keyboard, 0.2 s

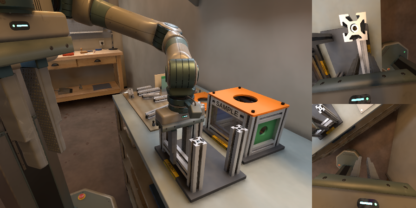R -152 149 193, 0 100 0, -32 0 -95, 20. L 59 370 431, 0 100 1, -92 0 -39, 29. Base. Camera 422, -1 41 91, 100 3 0

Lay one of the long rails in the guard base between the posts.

L> f11 x11
